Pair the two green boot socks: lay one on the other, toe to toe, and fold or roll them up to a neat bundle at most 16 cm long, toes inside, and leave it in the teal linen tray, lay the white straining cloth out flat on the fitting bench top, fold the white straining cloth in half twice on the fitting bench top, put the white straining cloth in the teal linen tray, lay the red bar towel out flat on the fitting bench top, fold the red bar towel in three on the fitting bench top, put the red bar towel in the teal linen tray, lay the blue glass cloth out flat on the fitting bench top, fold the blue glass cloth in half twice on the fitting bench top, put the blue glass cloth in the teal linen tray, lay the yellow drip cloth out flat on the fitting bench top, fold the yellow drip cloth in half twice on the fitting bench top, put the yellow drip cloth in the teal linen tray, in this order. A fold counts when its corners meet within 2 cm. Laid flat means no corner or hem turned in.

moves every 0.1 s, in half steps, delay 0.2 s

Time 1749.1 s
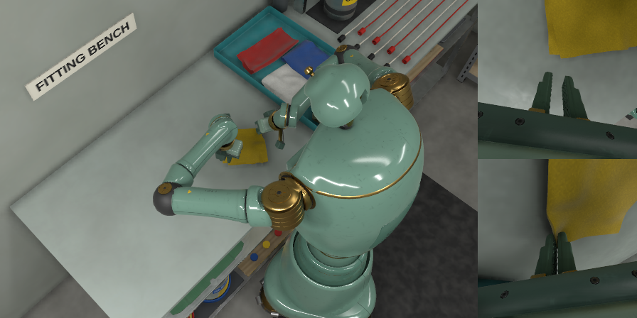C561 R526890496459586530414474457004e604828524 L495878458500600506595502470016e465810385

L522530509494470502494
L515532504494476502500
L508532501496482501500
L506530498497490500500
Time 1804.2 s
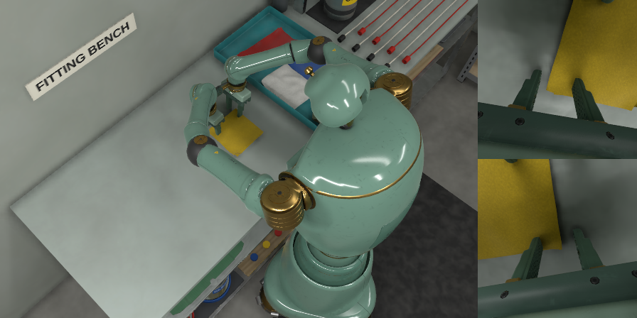C561 R503893518495599487428506569045e580812519 L483893500509600503570495429045e486812423

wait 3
R505490431
R507490430495480504497
R509492428 L587488492
R509492428494480502497
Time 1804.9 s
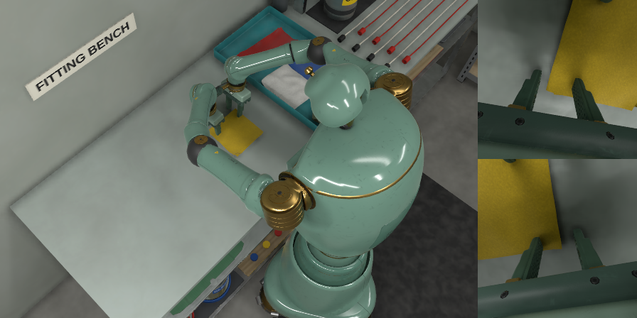C561 R503893518495599487428506569045e580812519 L483893499509600503570495429045e486812423

R510492427
R513492428496482501497
R513492428
R511492429496480501497
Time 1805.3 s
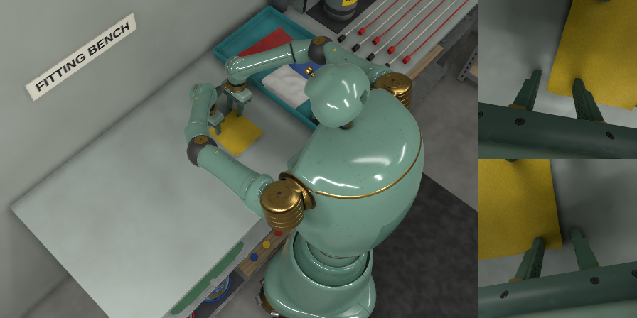C561 R503893518495599487428506569037e580812520 L483893499509600503570495429045e486812423

R511490429
R511490432494482502497
hold
R507492440498484504497
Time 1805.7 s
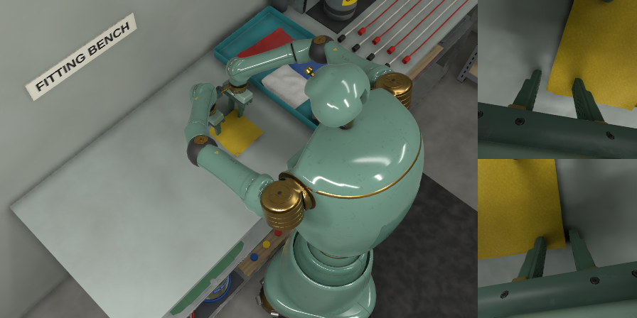C561 R504893516495599487428506569031e581812520 L483893499509600503570495429045e486812423

R506492445504484509500
R507490450508486514497
R505492454509488516500
R504494459511490514500
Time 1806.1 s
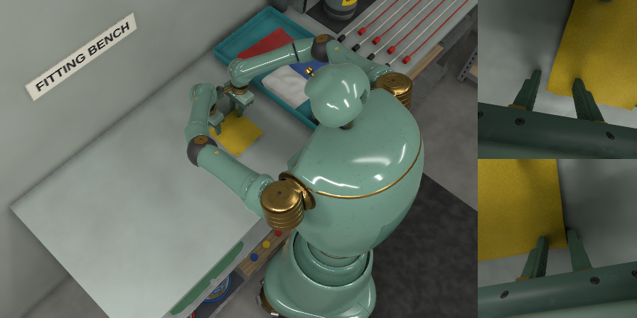C561 R504893516492599491428500569025e583812521 L483893499509600503570495429045e486812423

R505494464511490514500
R506494468511492514500
R506496471511494514500
R506498475512494513500
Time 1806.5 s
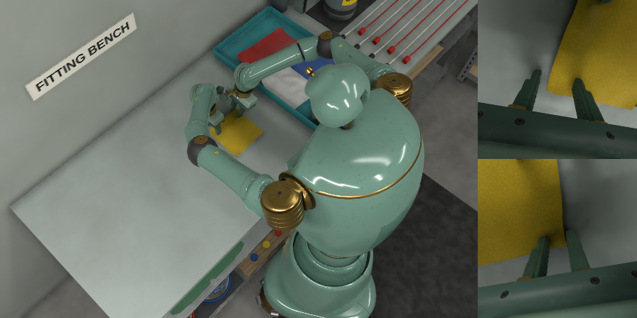C561 R504893516482598500428487568025e587811524 L483893499509600503570495429045e486812423

R506498478512494513500
R506500481514496515500
R507500482512496513500
R506502485510496510500
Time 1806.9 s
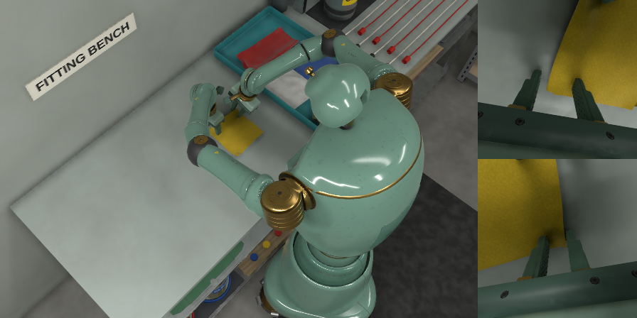C561 R504892516472596509430473567025e590811526 L483893499509600503570495429045e486812423

R506502485
hold
hold
hold
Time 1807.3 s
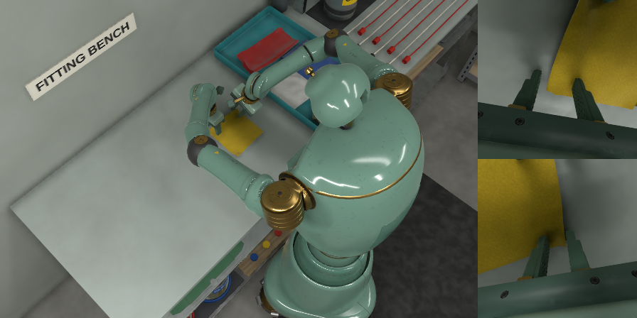C561 R504891516466593515432465564025e592811527 L483893499509600503570495429045e486812423

R507504482494498495500
R506504481489496488500
R505504476486494485500
R505504474485494486500
R506502471485494486500
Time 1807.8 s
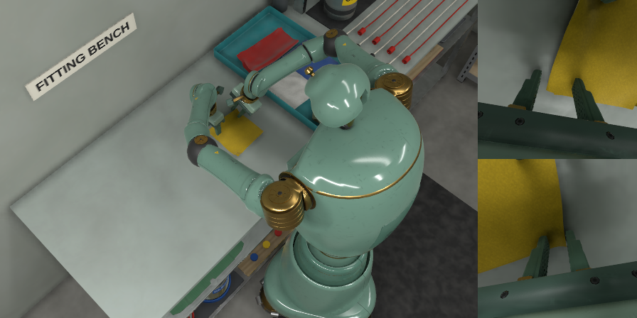C561 R504892516470595512431470566025e591811526 L483893499509600503570495429045e486812423

R508500467485492486500
R508498464486490488500
R507498462488490491500
R505498464492492496500
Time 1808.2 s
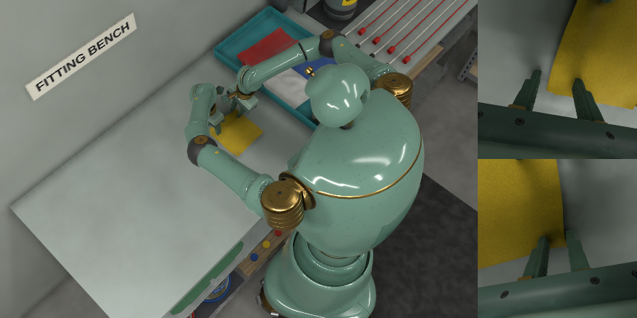C561 R504892516480598502429483568025e588811525 L483893499509600503570495429045e486812423

R505496464494492499500
hold
hold
hold
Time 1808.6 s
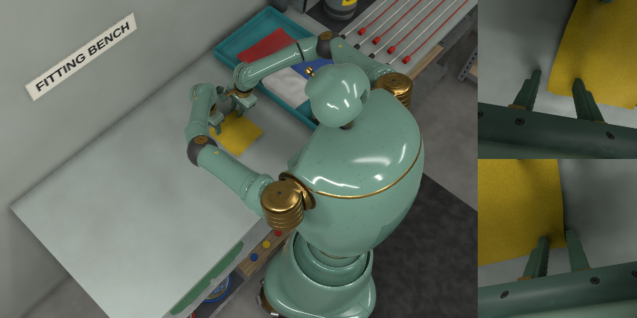C561 R504893516484599497428490569025e587811524 L483893499509600503570495429045e486812423

R507494462500490503500
R506496465505490506500
R504496469508492511500
R505496474512494513500
R506496475512494513500
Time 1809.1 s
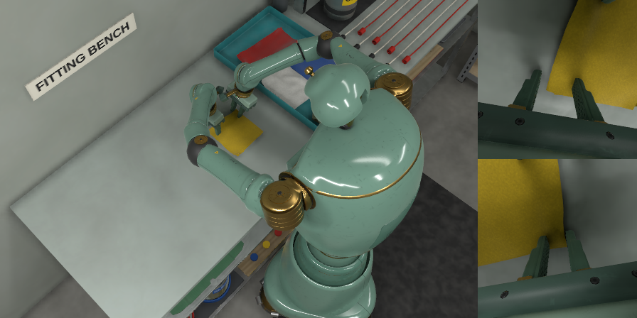C561 R504893516482598499428488568025e587811524 L483893499509600503570495429045e486812423

R506498478512496513500
R506500481512496513497
R508500481512496513500
R510502483512496513497
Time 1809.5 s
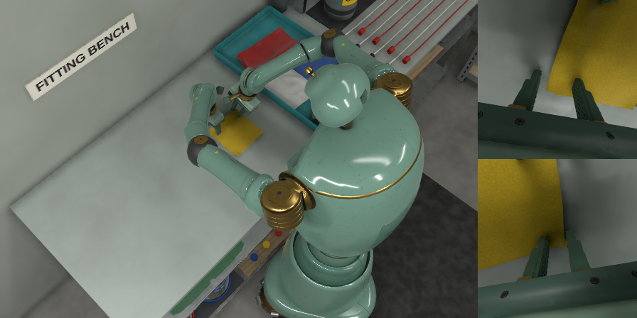C561 R504892516473596509430474567025e590811526 L483893499509600503570495429045e486812423

R509504486510498510500
R508504487508498507497
hold
R508506487
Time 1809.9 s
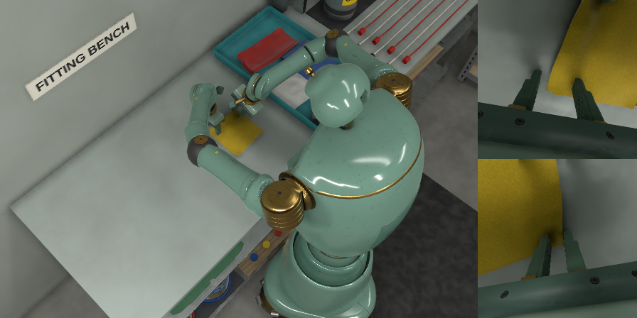C561 R505892516464592517433462564019e593812527 L483893499509600503570495429045e486812423

R508506487
R508504487
hold
hold
hold
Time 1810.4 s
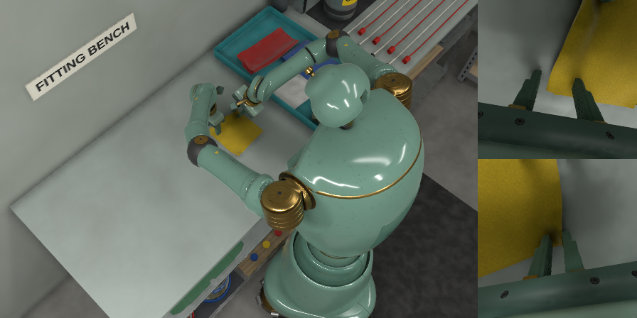C561 R505892516462591519434460563016e594813527 L483893499509600503570495429045e486812423

R508504487499500498497
R508506487496498495500
R508506484490498490500
R508504481486498485500
R507504480485496486500
R506502478486494488500
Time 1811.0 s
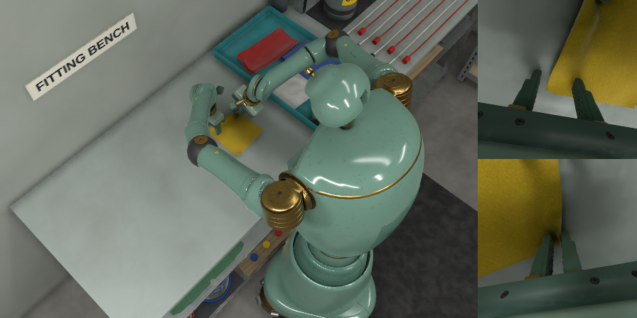C561 R505892516465592516433464564013e593812527 L483893499509600503570495429045e486812423

R506502475489494488500
R506500475491494492500
hold
hold
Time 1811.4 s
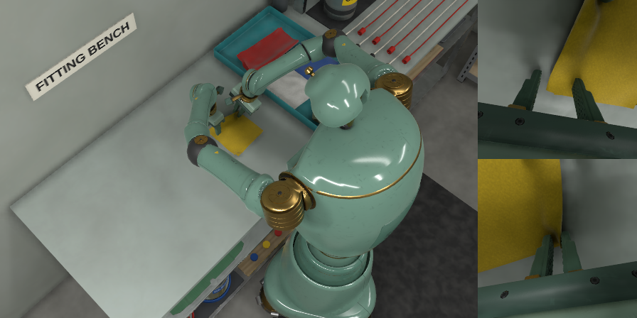C561 R505892515474596508430476567013e591811526 L483893499509600503570495429045e486812423

R506500475497496500497
R508500474495494496500
R508500471492494493500
R508500467490492490500
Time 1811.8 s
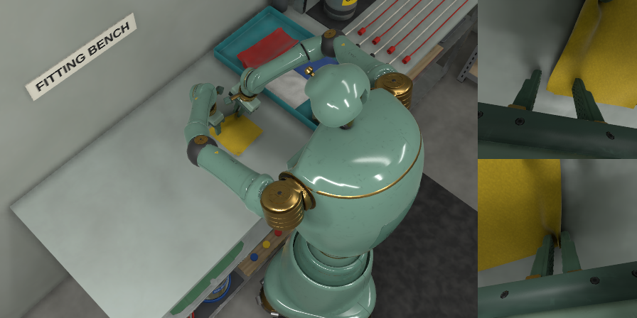C561 R505893515475597506430478568010e590811526 L483893499509600503570495429045e486812423

R508498464486492488497
R507498462486490488500
R509498458486490488503
R509496456487488490500
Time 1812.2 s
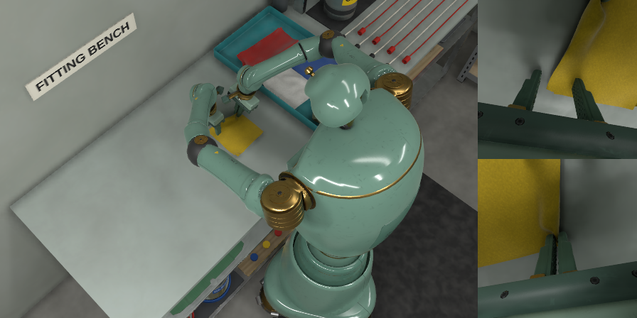C561 R506893515482598500428487569005e588811525 L483893499509600503570495429045e486812423

R508494454488488491497
R507494452491488494500
R508494451493488498504
hold
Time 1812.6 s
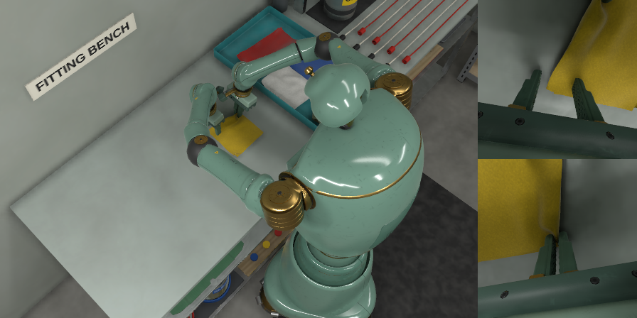C561 R506893515490599492428499569002e585811523 L483893499509600503570495429045e486812423

R508496454
hold
hold
hold
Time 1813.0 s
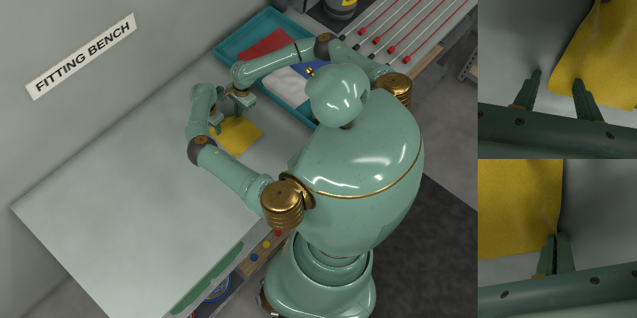C561 R506893514492599490428501569002e585812523 L483893499509600503570495429045e486812423

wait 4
L587490492502524493495
L587490489
L589490488504522495491
L588490487
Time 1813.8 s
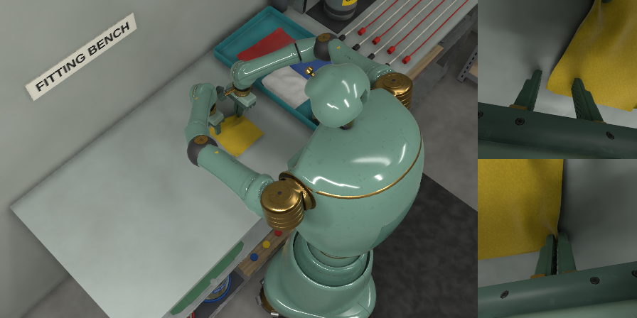C561 R506893514492599490428501569004e585812523 L483893499510600503570495429040e486812423

L586490488502524493495
L582490489
L582492489504522495500
L577492489506520498500
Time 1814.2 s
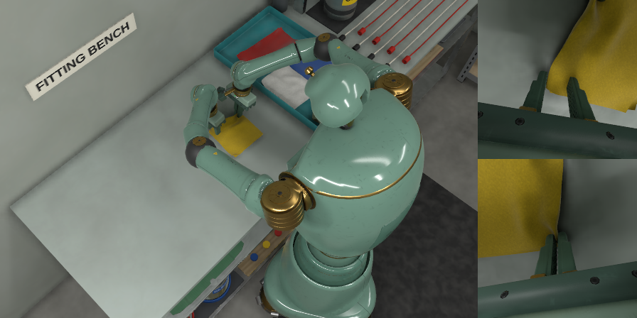C561 R506893514492599490428501569004e585812523 L484893498510599503570495429030e485812422

L570490490510518503500
L563492490512516506500
L557492492513516508500
L550492493513514510500
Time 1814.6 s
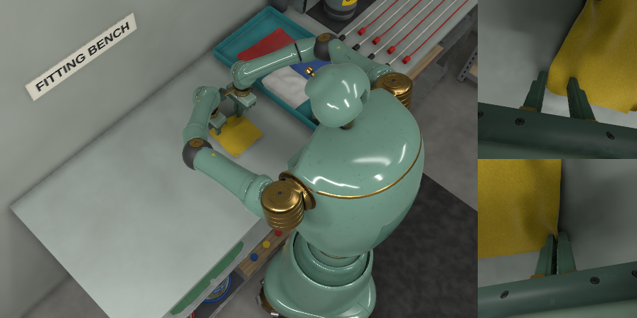C561 R506893514492599490428501569004e585812523 L484893498506600507571501429030e483811420

L547494492514512512496
L541496492514510512500
L538496491513508510500
L534498492513506510500
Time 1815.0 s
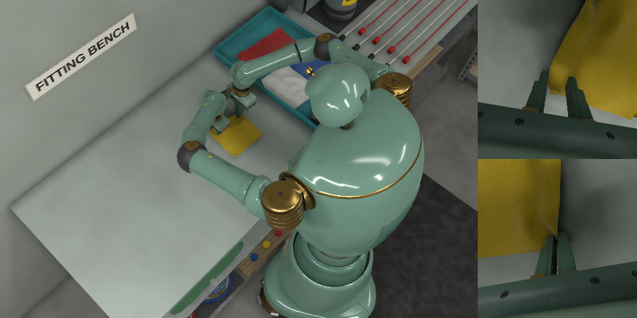C561 R506893514492599490428501569004e585812523 L484892498496599516570515430026e480809417

L528498491514506512500
L526500491514504512500
L522500493511504512504
L520500493511502512500
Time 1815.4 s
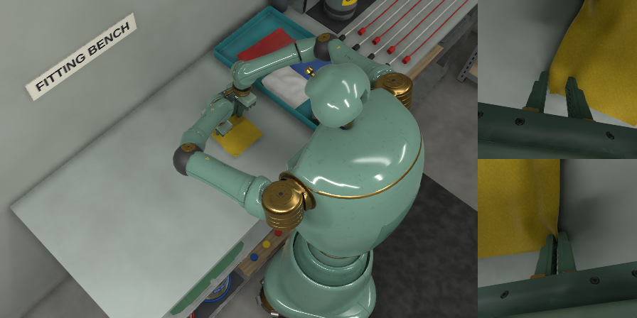C561 R506893514492599490428501569004e585812523 L484891498486596526567528432025e477808414

L521504492509502508497
L520504493
hold
hold
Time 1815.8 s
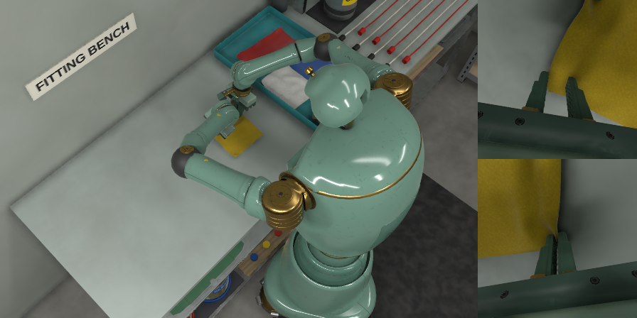C561 R506893514492599490428501569004e585812523 L484891498479592533565538435026e476808412

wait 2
L517504492500504500497
L518504491502504503500
L517504490505502506500
L516504491504502505500
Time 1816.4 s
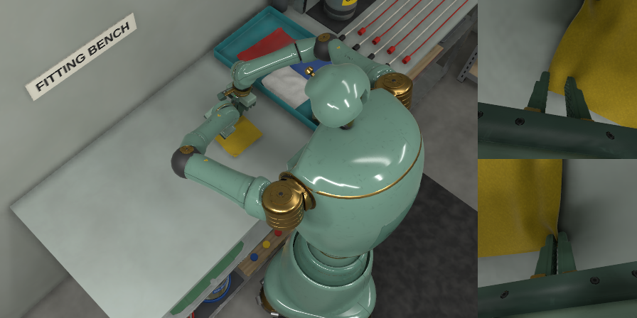C561 R506893514492599490428501569004e585812523 L484891498478592533565539435023e476808412

L514506492502502503496
hold
L514506489497502500500
L516506491495502496500
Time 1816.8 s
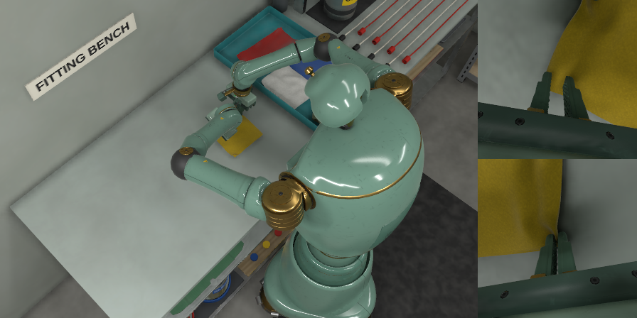C561 R506893514492599490428501569004e585812523 L485891497475590537563544436018e476809411

L516506491494502495500
hold
L517504492498502497500
hold
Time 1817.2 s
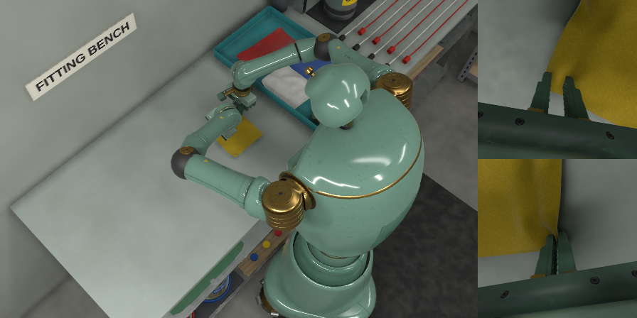C561 R506893514492599490428501569004e585812523 L485891497476591535564541435018e476809412

hold
hold
L515504494499502498508
L512502496
L514504495499502498507
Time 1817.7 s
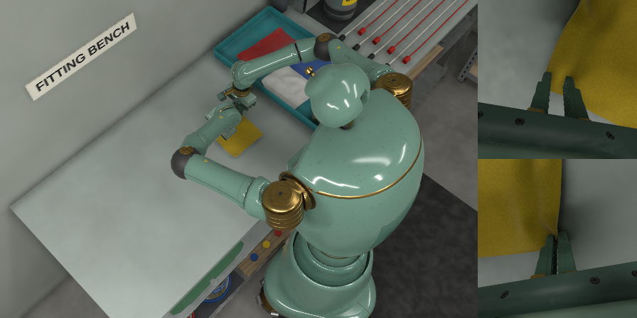C561 R506893514492599490428501569004e585812523 L485891497477591534564541435018e476809412

L512502496499504498500
L513504498495504496506
L515502496492502493500
L519504496489504488500
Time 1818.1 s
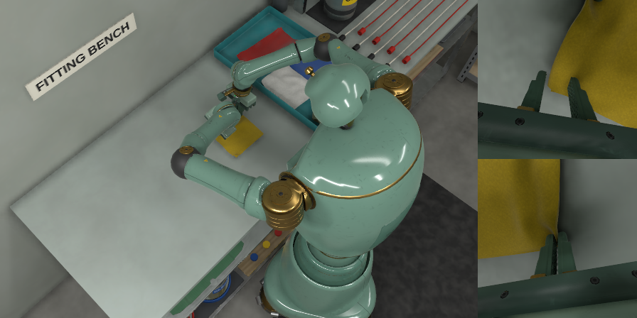C561 R506893514492599490428501569004e585812523 L484890498477591535564541435033e476808412

L526504495485506484500
L531504494482508479500
L538502494480508477500
L545500494482510476500
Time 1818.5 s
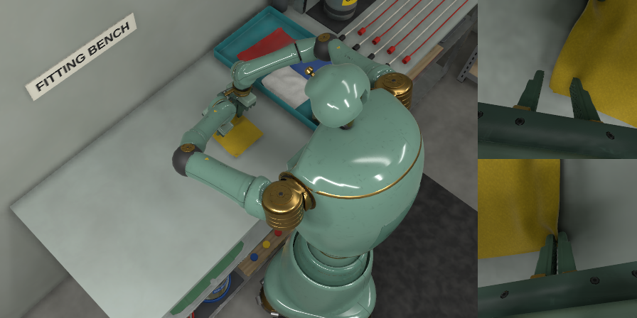C561 R506893514492599490428501569004e585812523 L484891499484595527567531432038e477808414

L554500492482514476500
L564498492482518476500
L572496493483522478500
L580494493487524480496
